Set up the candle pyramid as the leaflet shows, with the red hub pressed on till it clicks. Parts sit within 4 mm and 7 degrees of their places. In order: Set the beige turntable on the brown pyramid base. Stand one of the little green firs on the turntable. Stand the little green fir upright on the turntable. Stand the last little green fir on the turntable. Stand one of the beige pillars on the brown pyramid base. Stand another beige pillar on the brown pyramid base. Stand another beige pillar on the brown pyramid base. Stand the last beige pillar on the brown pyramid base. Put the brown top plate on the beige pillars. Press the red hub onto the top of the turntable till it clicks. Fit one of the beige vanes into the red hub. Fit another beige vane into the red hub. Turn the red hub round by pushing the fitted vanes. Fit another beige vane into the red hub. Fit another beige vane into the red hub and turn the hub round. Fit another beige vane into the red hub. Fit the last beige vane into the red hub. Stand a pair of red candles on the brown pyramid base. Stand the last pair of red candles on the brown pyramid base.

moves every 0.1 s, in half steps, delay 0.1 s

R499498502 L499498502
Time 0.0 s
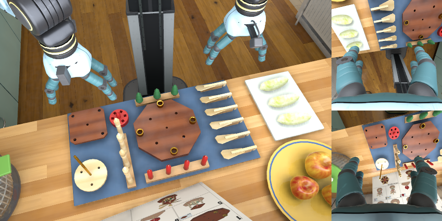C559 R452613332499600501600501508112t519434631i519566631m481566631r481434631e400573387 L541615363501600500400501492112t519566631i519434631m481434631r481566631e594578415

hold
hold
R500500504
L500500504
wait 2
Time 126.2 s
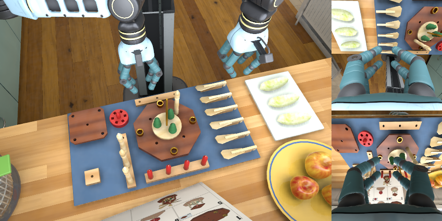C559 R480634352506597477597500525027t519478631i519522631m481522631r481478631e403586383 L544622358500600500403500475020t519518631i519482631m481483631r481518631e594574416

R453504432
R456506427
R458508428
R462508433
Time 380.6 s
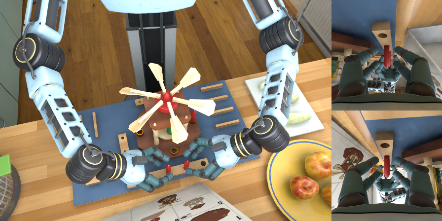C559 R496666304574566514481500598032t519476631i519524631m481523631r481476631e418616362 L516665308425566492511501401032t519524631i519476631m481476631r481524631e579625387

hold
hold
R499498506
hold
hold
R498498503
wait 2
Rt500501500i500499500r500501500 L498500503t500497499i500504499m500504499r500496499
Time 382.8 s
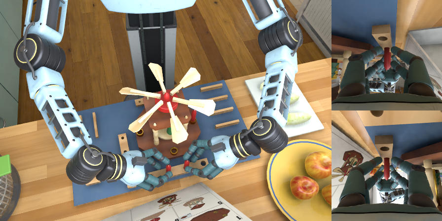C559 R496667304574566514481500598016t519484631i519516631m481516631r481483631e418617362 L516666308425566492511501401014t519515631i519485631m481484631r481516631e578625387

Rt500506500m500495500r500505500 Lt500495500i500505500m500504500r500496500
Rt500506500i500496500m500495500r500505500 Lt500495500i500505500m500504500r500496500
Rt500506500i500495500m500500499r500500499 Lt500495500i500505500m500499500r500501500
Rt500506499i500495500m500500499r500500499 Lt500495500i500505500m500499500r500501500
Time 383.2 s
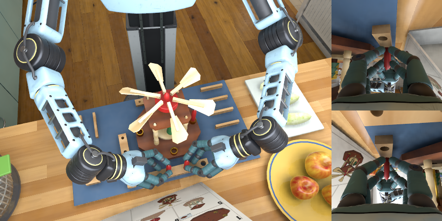C559 R496667304574566514481500598005t519491631i519512631m481513632r481486632e418617362 L516666308425566492511501401004t519510631i519490631m481486631r481514631e578625387

Ri500495500 Lt500495500i500505500
Rt500502500i500495500 Lt500499499i500501499m500503499r500497499
Rt500501500i500499500m500498500r500502500 Lt500496498i500507497m500509497r500491497
Rt500504498i500494497m500493498r500507498 Lt500493496i500511494m500514495r500486495
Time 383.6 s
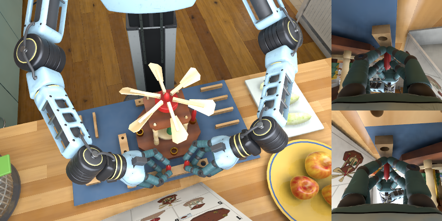C559 R496667304574566514481500598000t519494631i519508632m481514631r481485631e418617362 L516666308425566492511501401000t519506631i519492631m481486631r481514631e578625387

Rt500507496i500490495m500489496r500511496 Li500511495
Ri500490495
Rt500507497i500490495m500489496r500511496
hold
Rm500489496
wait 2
R501496503 L499496502
R501492503 L499492502
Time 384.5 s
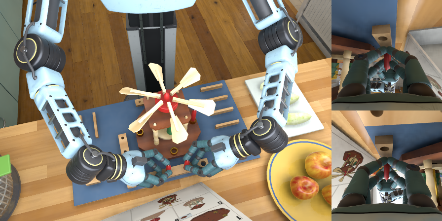C559 R496667304574566514481500598000t519496631i519507631m481512631r481487631e418617362 L516666308425566492511501401000t519505630i519494630m481488631r481513631e578625387

R501486503 L500488504
R498482503 L500484504
R498478503 L501482503
R495476504 L499478502500502500500
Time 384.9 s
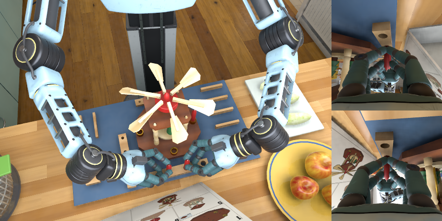C559 R496666304574566514481500598000t519496631i519507631m481512631r481487631e418616362 L516665308425566492511500401000t519505630i519494630m481488631r481513631e579625387

R491478504 L501476503500506500500
R483478504 L498476503500512500500
R477480507 L498476503500518500500
R470482507 L496478502500524500500
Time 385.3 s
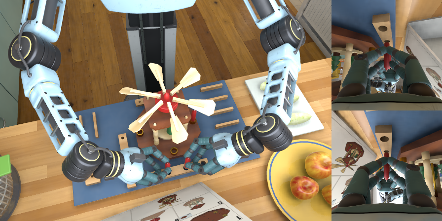C559 R495662304574566514481501598000t519496631i519507631m481512631r481487631e415615362 L516661308425566494508500400000t519505630i519494630m481488631r481513631e579623386

R462484507 L493480503500530500500
R460484508 L492480505500534500500
R459486512 L491482506501534498500
R459488517 L489486510501534498500
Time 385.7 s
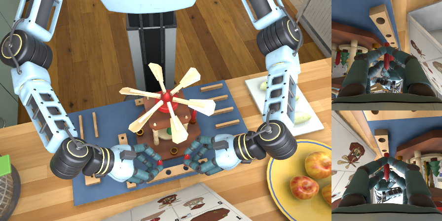C559 R489659305574566514481501598000t519496631i519507631m481512631r481487631e409615363 L516658309425566507491501400000t519505630i519494630m481488631r481513631e574620381

R458490521 L487490513501532498500
R461490525 L486492515500530500500
R462494530 L485494517500528500500
R463496536 L485498517498526499500
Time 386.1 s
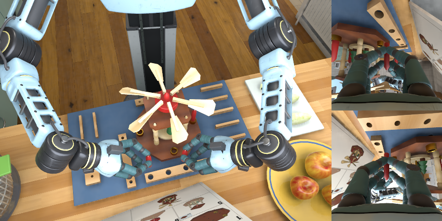C559 R482657308574566514481501598000t519496631i519507631m481512631r481487631e402615366 L514656310428566522472501404000t519505630i519494630m481488631r481513631e566615375

R463496536 L486498515498524499500
R463494536 L486498515500518500500
R465494537 L486498515500514500500
R469494537 L488498516500510500500
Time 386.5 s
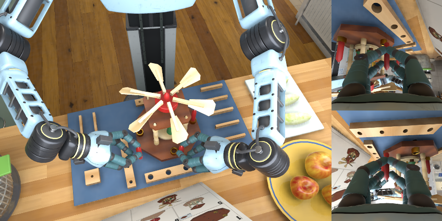C559 R475657313574566514481501598000t519496631i519507631m481512631r481487631e393615370 L511656313432566532458501409000t519505630i519494630m481488631r481513631e559612372

R476494539 L489498514498508499500
R484496540 L489498514
R493498541 L489500514500504500500
R503502540 L489500514
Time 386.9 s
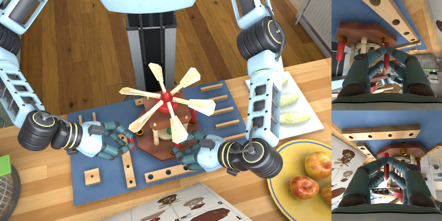C559 R470656320574566514481501598000t519496631i519507631m481512631r481487631e386614375 L509656315434566536453501412000t519505630i519494630m481488631r481513631e558612371

R508502540 L490500512
R509500539 L494500510500502500500
R510498537 L497498508
R512500534 L499498506
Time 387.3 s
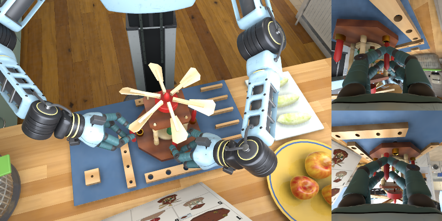C559 R471656326574566514481501598000t519496631i519507631m481512631r481487631e382614378 L507656316434566537452501412000t519505630i519494630m481488631r481513631e558613372

R514500530
R513500525
R512500519
R510502514
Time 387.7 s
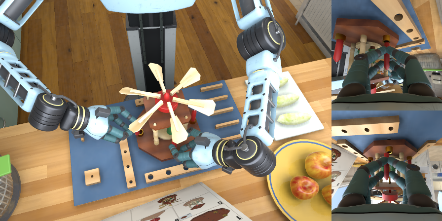C559 R473656331574566514481501598000t519496631i519507631m481512631r481487631e380615380 L507656316435566537452501413000t519505630i519494630m481488631r481513631e558613372

R509502508501500498500
R506500506
hold
hold
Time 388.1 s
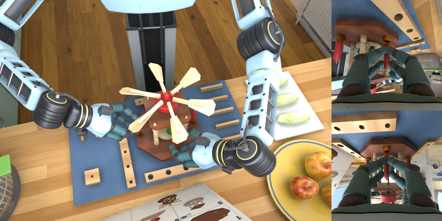C559 R474657333574565514481500598000t519496631i519507631m481512631r481487631e381615380 L507656316435566537452501413000t519505630i519494630m481488631r481513631e558613372

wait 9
R503500502 L503498507
hold
hold
hold
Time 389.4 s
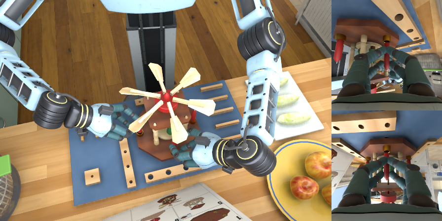C559 R475657333575565514481500598000t519496631i519507631m481512631r481487631e381615380 L507656317435566537452501413000t519505630i519494630m481488631r481513631e559613372

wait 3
R501500503
L501500506
R501502503
R501504503 L501502506
R501506503 L501504506
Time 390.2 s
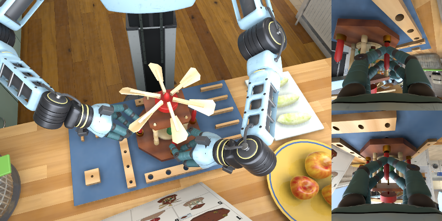C559 R475657333575565514481500598000t519496631i519507631m481512631r481487631e381615380 L507656317435566537452501413000t519505630i519494630m481488631r481513631e559614372

R499506502 L502506504
R499506502 L502506504
R501506503 L502506504
R501506503 L500506504
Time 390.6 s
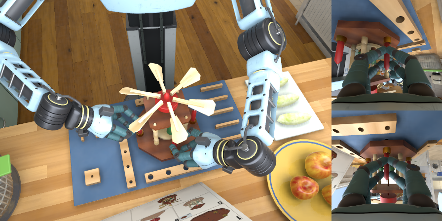C559 R475658333575565514481500598000t519496631i519507631m481512631r481487631e381616380 L507657317434566537452501412000t519505630i519494630m481488631r481513631e559614372

R501506503 L500506504
R501504503 L500506504
R501504503 L502506504
R502506501 L502506504
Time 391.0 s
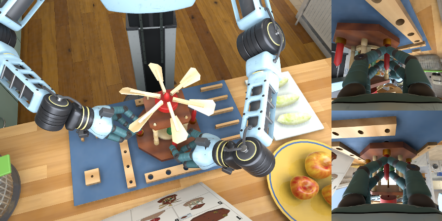C559 R474660333575565515481500598000t519496631i519507631m481512631r481487631e381616380 L507658317434566537452501412000t519505630i519494630m481488631r481513631e558614372

R502506501 L500506504
R501506503 L500506504
R500506504 L500506504
R500506504 L502506504
